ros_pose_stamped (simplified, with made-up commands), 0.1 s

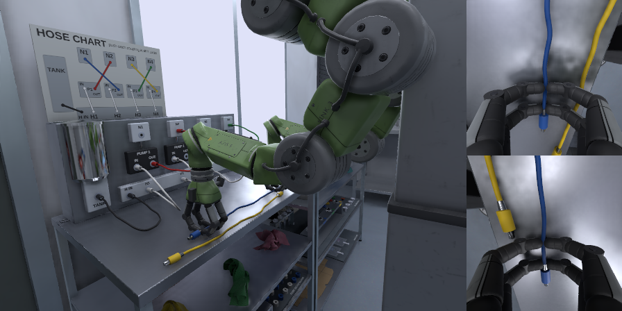R 342 -220 848, 0 -3 -100, 100 -7 0, 1, tips 19 -9 131, 18 8 131, -18 10 131, -18 -9 131. L 342 175 847, 0 3 -100, -100 -10 0, 2, tips 19 10 130, 18 -7 129, -18 -9 130, -18 9 129. Base. Camera -105 571 1163, 63 -75 -18, -77 -64 -5
right_pose: {position: {x: 0.3416, y: -0.2197, z: 0.8478}, orientation: {x: 0.732, y: 0.681, z: -0.009, w: 0.008}}
right_gripper: {position: 0.0012}
right_thumb: {thumb_x: 0.0186, thumb_y: -0.0095, thumb_z: 0.1305}
right_index: {index_x: 0.0184, index_y: 0.0077, index_z: 0.1306}
right_middle: {middle_x: -0.0184, middle_y: 0.0098, middle_z: 0.1307}
right_ring: {ring_x: -0.0184, ring_y: -0.0090, ring_z: 0.1307}
left_pose: {position: {x: 0.3421, y: 0.1747, z: 0.8468}, orientation: {x: -0.741, y: 0.671, z: 0.010, w: 0.009}}
left_gripper: {position: 0.0015}
left_thumb: {thumb_x: 0.0189, thumb_y: 0.0102, thumb_z: 0.1296}
left_index: {index_x: 0.0184, index_y: -0.0074, index_z: 0.1293}
left_middle: {middle_x: -0.0184, middle_y: -0.0091, middle_z: 0.1296}
left_ring: {ring_x: -0.0184, ring_y: 0.0094, ring_z: 0.1294}
base: {forward: 0.0000, left: 0.0000, turn_left: 0.000}

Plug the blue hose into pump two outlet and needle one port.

right_pose: {position: {x: 0.3496, y: -0.2134, z: 0.8526}, orientation: {x: 0.733, y: 0.681, z: -0.011, w: 0.008}}
right_gripper: {position: 0.0000}
right_thumb: {thumb_x: 0.0186, thumb_y: -0.0038, thumb_z: 0.1274}
right_index: {index_x: 0.0184, index_y: -0.0024, index_z: 0.1250}
right_middle: {middle_x: -0.0184, middle_y: 0.0004, middle_z: 0.1254}
right_ring: {ring_x: -0.0184, ring_y: 0.0008, ring_z: 0.1258}
left_pose: {position: {x: 0.3424, y: 0.1746, z: 0.8516}, orientation: {x: -0.741, y: 0.671, z: 0.011, w: 0.009}}
left_gripper: {position: 0.0001}
left_thumb: {thumb_x: 0.0189, thumb_y: 0.0055, thumb_z: 0.1272}
left_index: {index_x: 0.0184, index_y: -0.0009, index_z: 0.1257}
left_middle: {middle_x: -0.0184, middle_y: -0.0008, middle_z: 0.1252}
left_ring: {ring_x: -0.0184, ring_y: 0.0012, ring_z: 0.1253}
base: {forward: 0.0001, left: 0.0000, turn_left: 0.000}
